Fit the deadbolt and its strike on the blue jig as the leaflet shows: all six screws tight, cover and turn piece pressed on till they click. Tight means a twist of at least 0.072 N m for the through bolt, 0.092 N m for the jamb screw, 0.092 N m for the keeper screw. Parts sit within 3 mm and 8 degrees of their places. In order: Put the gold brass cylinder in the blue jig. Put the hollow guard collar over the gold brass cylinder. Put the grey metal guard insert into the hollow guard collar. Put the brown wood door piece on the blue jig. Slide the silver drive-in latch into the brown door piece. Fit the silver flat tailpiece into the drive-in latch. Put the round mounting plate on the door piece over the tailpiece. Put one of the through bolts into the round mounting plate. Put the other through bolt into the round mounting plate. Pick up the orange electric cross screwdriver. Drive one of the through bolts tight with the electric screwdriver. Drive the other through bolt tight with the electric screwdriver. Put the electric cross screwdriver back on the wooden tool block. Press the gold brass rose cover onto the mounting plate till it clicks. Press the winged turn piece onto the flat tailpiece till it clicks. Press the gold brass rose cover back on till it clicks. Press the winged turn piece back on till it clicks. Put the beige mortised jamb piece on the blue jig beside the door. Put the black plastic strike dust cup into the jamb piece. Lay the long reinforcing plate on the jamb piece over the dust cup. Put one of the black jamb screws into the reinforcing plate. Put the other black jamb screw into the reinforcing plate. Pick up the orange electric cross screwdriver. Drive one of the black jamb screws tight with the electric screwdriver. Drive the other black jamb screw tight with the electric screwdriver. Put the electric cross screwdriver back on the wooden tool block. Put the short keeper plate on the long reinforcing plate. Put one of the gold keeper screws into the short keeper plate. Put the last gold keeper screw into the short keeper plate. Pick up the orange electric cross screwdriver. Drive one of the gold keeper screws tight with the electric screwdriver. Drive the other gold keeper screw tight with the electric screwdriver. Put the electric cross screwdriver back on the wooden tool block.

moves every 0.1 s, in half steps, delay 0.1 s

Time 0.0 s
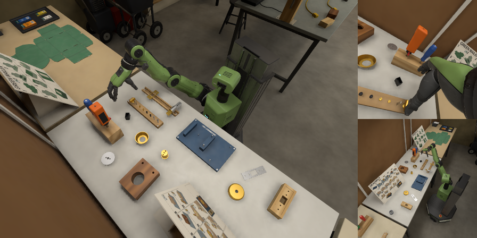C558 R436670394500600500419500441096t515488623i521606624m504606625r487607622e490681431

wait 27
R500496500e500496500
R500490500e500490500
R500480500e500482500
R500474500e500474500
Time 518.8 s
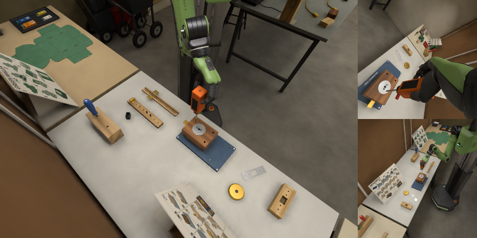C558 R523630355474593473572500431036t514519624i522570625m504570625r488571621e514633436

R507514502t503537487
R501510502
hold
hold
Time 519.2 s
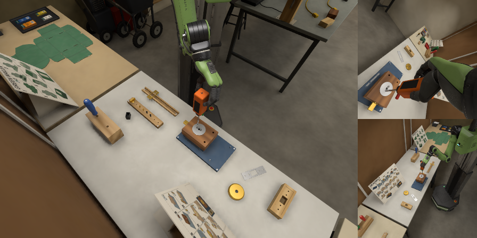C558 R524633356474593473572500431036t515519624i522570625m504570625r488570621e515633438

hold
hold
hold
R499496498t503537487r500495499
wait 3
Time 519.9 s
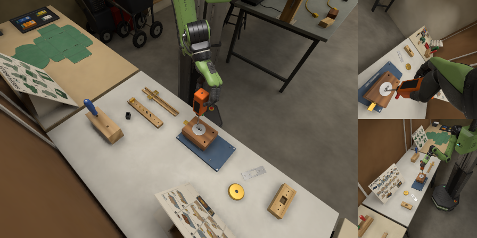C558 R524633355474593473572500431036t515519624i522570625m504570625r488570621e515633437

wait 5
R498498501t504537487i498480494
R494498502498502501500 B500500504
R492498502 B500500508
R496498501 B500500510
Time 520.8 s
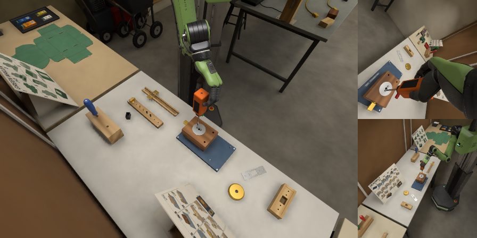C558 R524633355474592472572500431036t517520624i521571625m504570625r488569621e515634437

B500500508
R498498501501500502500
R492498502501502502500t501537487i500479493r500495499
R489496504
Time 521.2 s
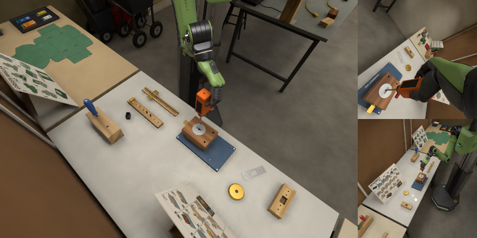C558 R526633355474592472573500432036t517520624i521571625m504570625r488569621e515634437

R490498503500504500500
R496498501500502500500
Rt500537488
R500498500
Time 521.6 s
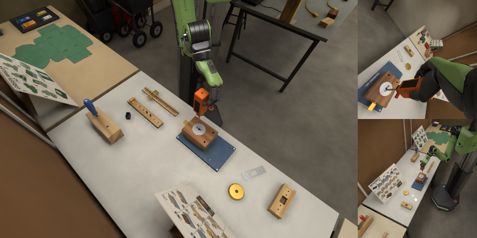C558 R525633355473592473572500431036t517520624i522570625m504570625r487569622e514634437

hold
hold
R501498502
hold
hold
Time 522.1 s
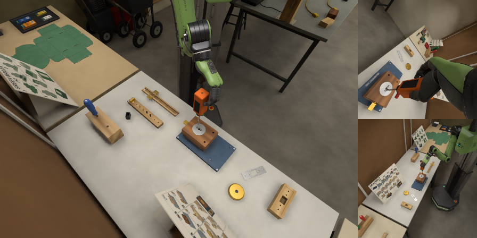C558 R525633355473592473572500431036t517519624i522570625m504570625r487569622e514634437

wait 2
B500500504
B500500516
B500500530
R502498499 B500500534
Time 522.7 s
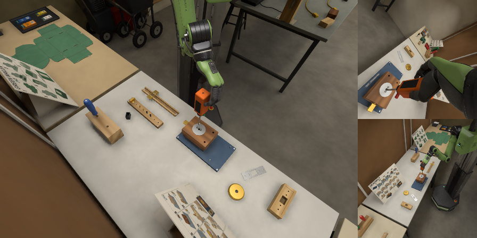C558 R526633355474592472573500432036t516519624i522570625m504570625r487569622e514634437

B500500524
Rt499537488r501494498
hold
hold
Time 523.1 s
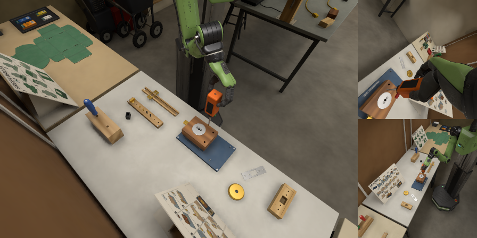C558 R536633355476592471578500437036t516519624i522570625m504570625r488569622e517634435

hold
hold
hold
R494498495498502501500
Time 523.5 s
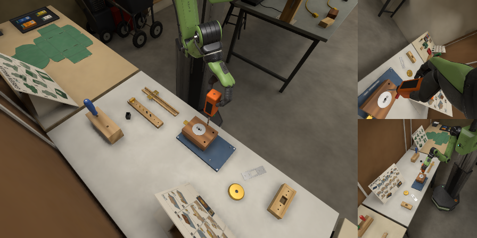C558 R535633355476592471578500437036t515519625i522570625m504570625r488570621e517634435

R485498492499504503500
R477500488499506503500
R477504486497506503500t501538487i498480494r500495498
R479506488497506503500
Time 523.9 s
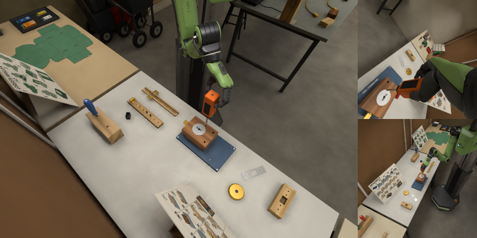C558 R533633353474592471576501435036t515519625i522570625m504570625r488570621e515634434

R483506493499506503500
R489502497500506500500
R496500499
hold
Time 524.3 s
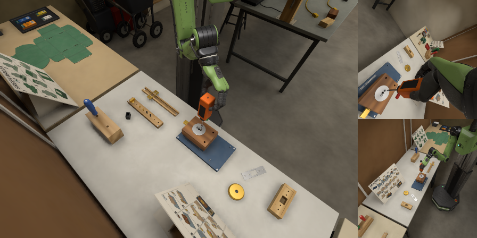C558 R529634351472591471573501432036t515519624i520570625m504570625r488570621e511635434

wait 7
R501498502
R501498504503500501500
R501500504
R501502502
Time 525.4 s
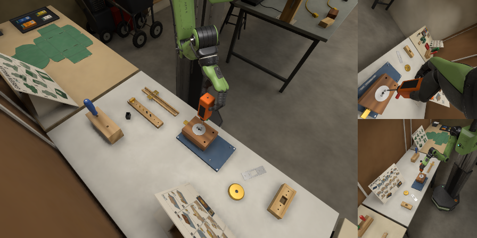C558 R529634351472592472573501432036t515519624i520570625m504570625r488570621e511635433

hold
R501500502
hold
hold
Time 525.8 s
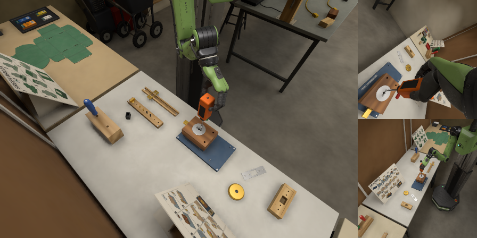C558 R529635352472592472573502432036t515519624i520570625m504570625r488570621e511635434

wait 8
R498500501
R498502501
R499504503
R501502502
R501502502
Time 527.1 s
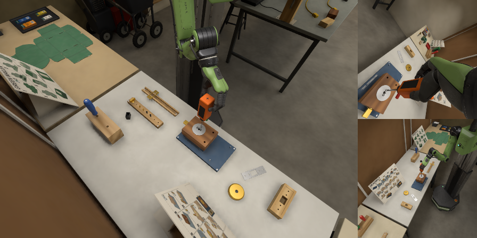C558 R529636352472592472573502432036t515519624i520570625m504570625r488569621e511635435

R500504500
hold
R498504501
hold
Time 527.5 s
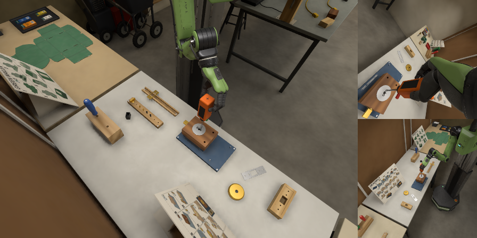C558 R529636352472592472573502432036t515519624i520570625m504570625r488570621e511635435

Rr500496499
hold
hold
hold
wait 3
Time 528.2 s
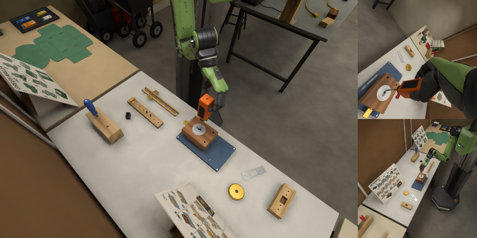C558 R529636352472592472573501432036t515519624i520570625m504570625r487570621e511635435

hold
hold
hold
hold
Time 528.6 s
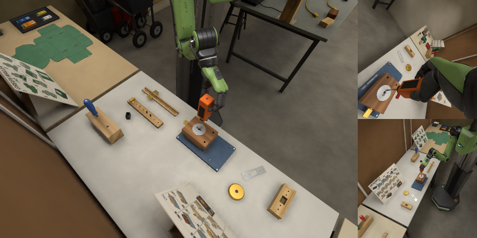C558 R529636352472592472573502432036t515519624i520570625m504570625r487570621e511635435

hold
hold
hold
hold
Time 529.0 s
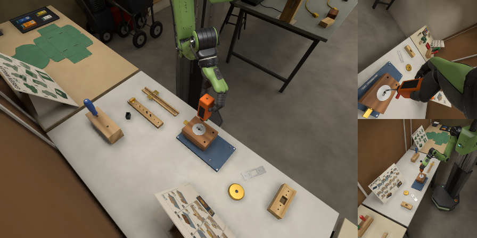C558 R529636352472592472573502432036t515519624i520570625m504570625r487570621e511635435

hold
hold
hold
hold
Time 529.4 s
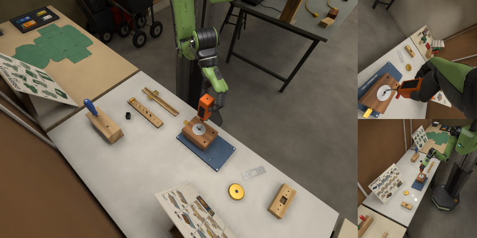C558 R529636352472592472573502432036t515519624i520570625m504570625r487570621e511635435

hold
hold
hold
hold
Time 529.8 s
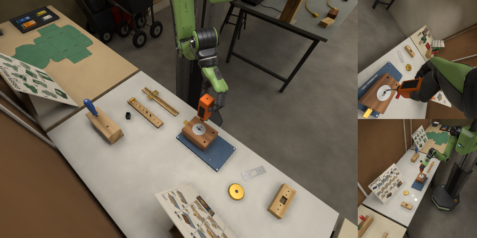C558 R529636352472592472573502432036t515519624i520570625m504570625r487570621e511635435

hold
hold
hold
hold
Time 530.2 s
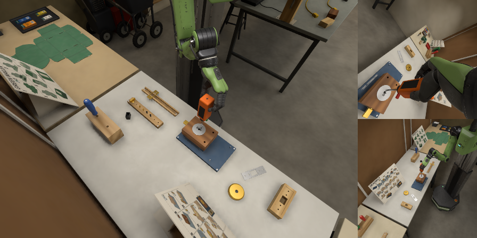C558 R529636352472592472573502432036t515519624i520570625m504570625r487570621e511635435

hold
hold
hold
hold
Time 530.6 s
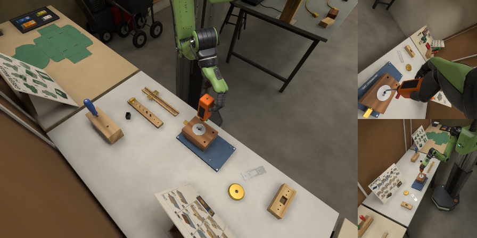C558 R529636352472592472573502432036t515519624i520570625m504570625r487570621e511635435

hold
hold
hold
hold
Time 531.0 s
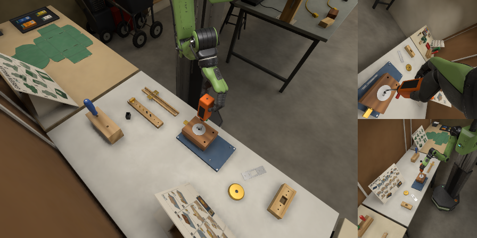C558 R529636352472592472573502432036t515519624i520570625m504570625r487570621e511635435

hold
hold
hold
R500502500
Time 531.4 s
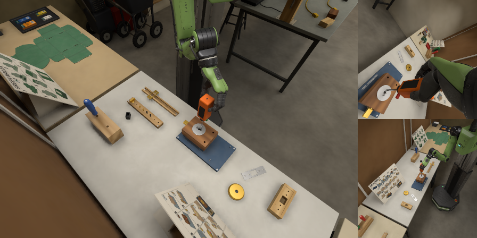C558 R529636352472592472573502432036t515519624i520570625m504570625r487570621e511635435

hold
hold
hold
hold
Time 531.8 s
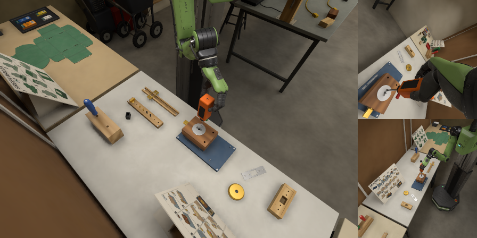C558 R529636352472592472573502432036t515519624i520570625m504570625r487570621e511635435

hold
hold
hold
Rt503538487i501480494
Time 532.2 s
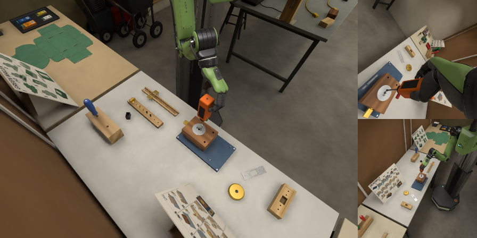C558 R529637352472592472573502432036t515519624i520570625m504570625r487570621e511635435

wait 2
R500502500
hold
R500504500
hold
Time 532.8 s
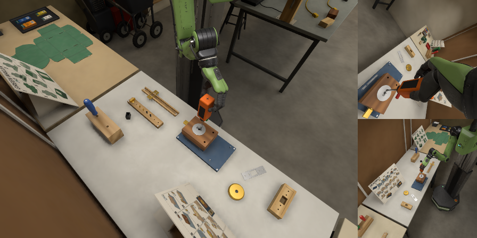C558 R529637352472592472573501432036t515519624i522570625m504570625r487570621e511635435

hold
hold
R500504500
hold
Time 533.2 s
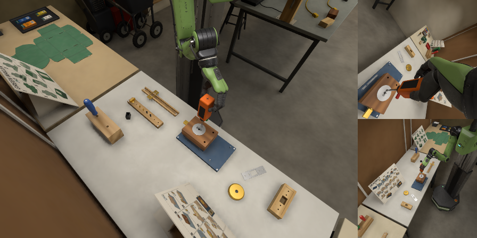C558 R529637352472592472573501432036t515519624i522570625m504570625r487570621e511635435

hold
hold
hold
hold
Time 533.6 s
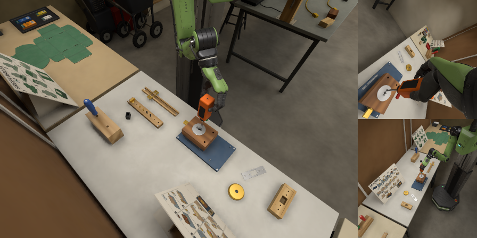C558 R529637352472592472573501432036t515519624i522570625m504570625r487570621e511635435

hold
hold
hold
hold
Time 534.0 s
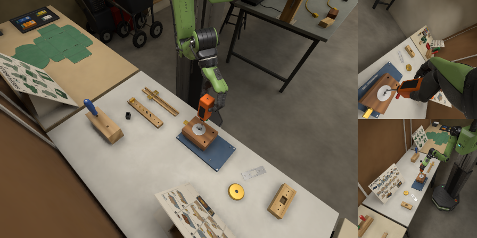C558 R529637352472592472573501432036t515519624i522570625m504570625r487570621e511635435

hold
hold
hold
hold
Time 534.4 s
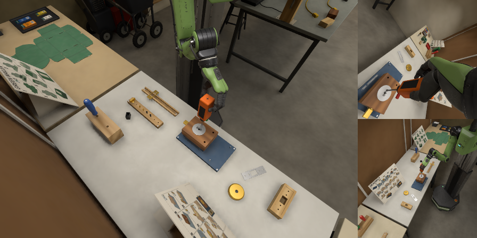C558 R529637352472592472573501432036t515519624i522570625m504570625r487570621e511635435

hold
hold
hold
hold
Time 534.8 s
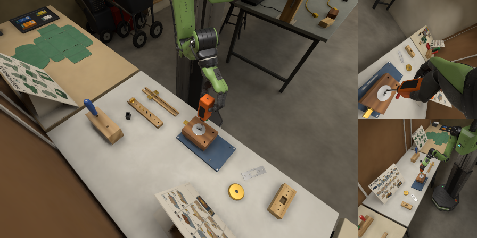C558 R529637352472592472573501432036t515519624i522570625m504570625r487570621e511635435

hold
hold
hold
hold
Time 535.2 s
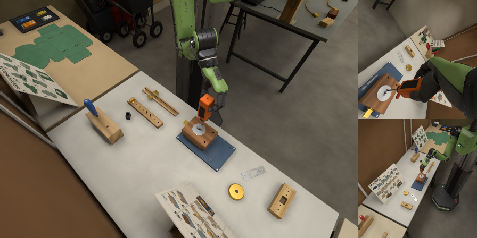C558 R529637352472592472573501432036t515519624i522570625m504570625r487570621e511635435

hold
hold
hold
Rt504538487i498480494r500497500
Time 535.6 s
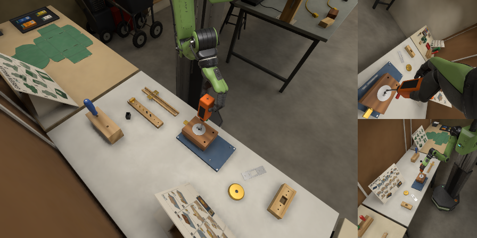C558 R529637352472592472573501432036t515519624i522570625m504570625r487570621e511635435

hold
hold
Rr501496499
hold
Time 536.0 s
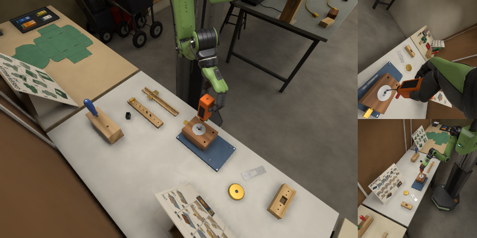C558 R529637352472592472573502432036t516519624i520570625m504570625r487570621e511635435

hold
hold
hold
hold
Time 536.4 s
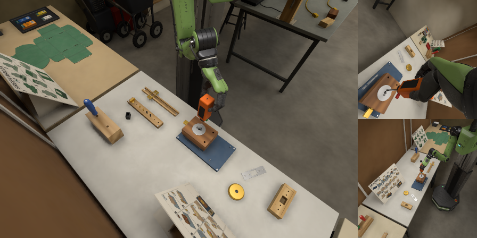C558 R529637352472592472573502432036t516519624i520570625m504570625r488570621e511635435

hold
hold
hold
Rt502537487i500479494
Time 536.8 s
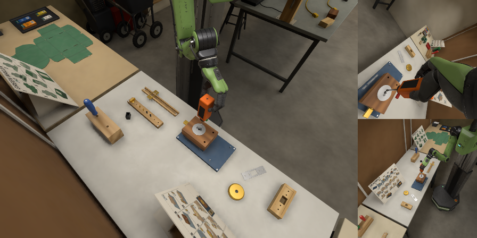C558 R529637352472592472573502432036t516519624i520570625m504570625r488570621e511635435

hold
hold
hold
hold
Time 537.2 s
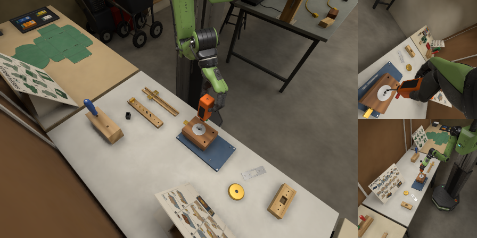C558 R529637352472592472573502432036t516519624i521570625m504570625r488570621e511635435

hold
hold
hold
hold
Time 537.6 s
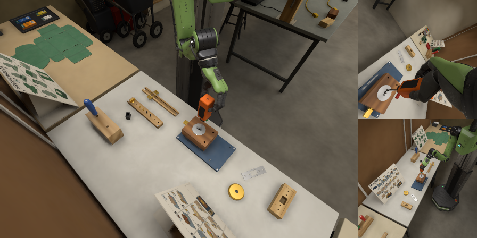C558 R529637352472592472573502432036t516519624i521570625m504570625r488570621e511635435

hold
hold
hold
hold
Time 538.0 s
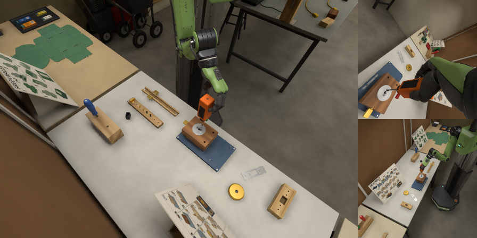C558 R529637352472592472573502432036t516519624i521570625m504570625r488570621e511635435

hold
hold
Rt501537487r500496499
hold
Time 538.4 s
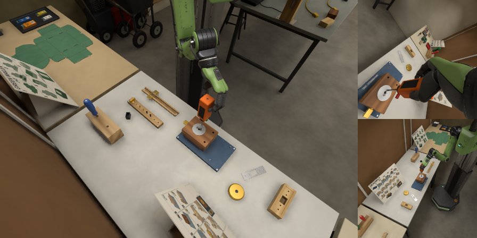C558 R529637352472592472573502432036t516519624i521570625m504570625r488570621e511635435

hold
hold
hold
hold
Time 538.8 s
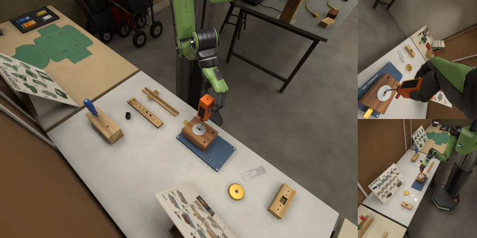C558 R529637352472592472573502432036t516519624i521570625m504570625r487570621e511635435

hold
hold
hold
hold
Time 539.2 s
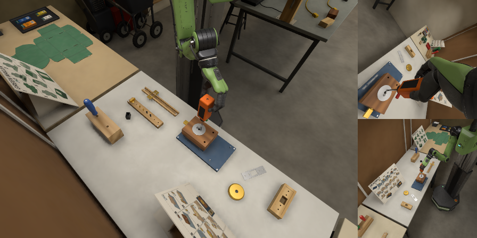C558 R529637352472592472573502432036t516519624i521570625m504570625r487570621e511635435

hold
hold
hold
hold
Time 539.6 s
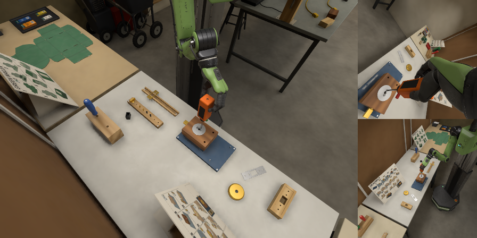C558 R529637352472592472573502432036t516519624i521570625m504570625r487570621e511635435

hold
hold
hold
hold
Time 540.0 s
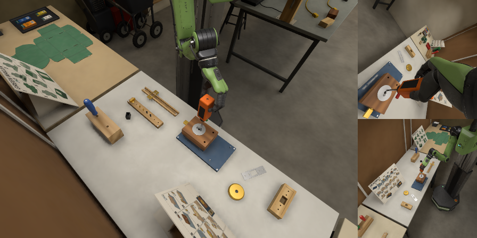C558 R529637352472592472573502432036t516519624i521570625m504570625r487570621e511635435

hold
hold
hold
hold
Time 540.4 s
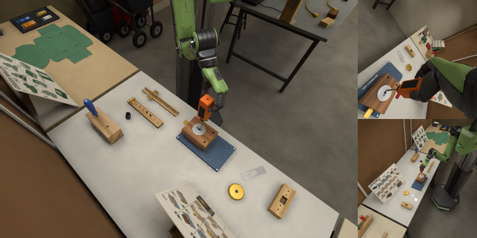C558 R529637352472592472573502432036t516519624i521570625m504570625r487570621e511635435

hold
hold
hold
Rt500537487m501490497
hold
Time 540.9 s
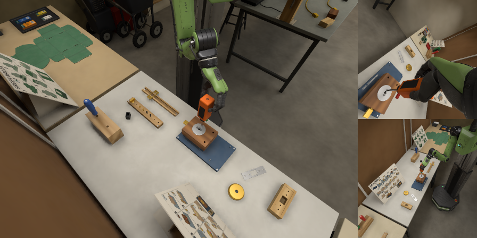C558 R529637352472592472573502432036t516519624i521570625m504570625r487570621e511635435

R498502501
hold
hold
hold
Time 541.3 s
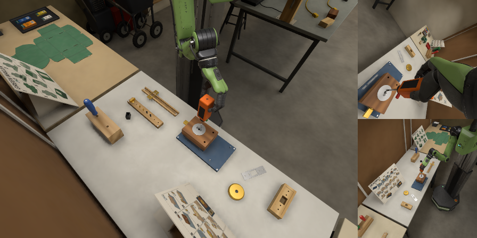C558 R529637352472592472573501432036t515519624i521570625m504570625r487570621e511635436

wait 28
Rt502537487
hold
hold
hold
hold
R500504500
hold
hold
hold
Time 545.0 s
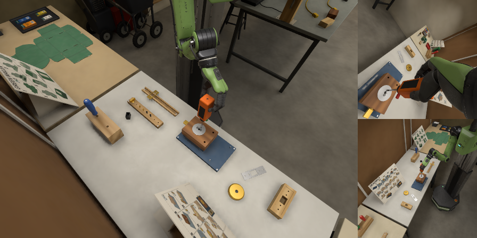C558 R529637352472592472573501432036t515519624i521570625m504570625r487570621e511635436

hold
hold
hold
hold
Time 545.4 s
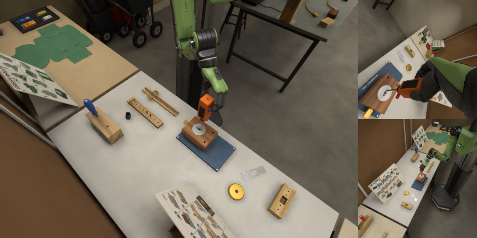C558 R529637352472592472573501432036t515519624i521570625m504570625r487570621e511635436

hold
hold
hold
hold
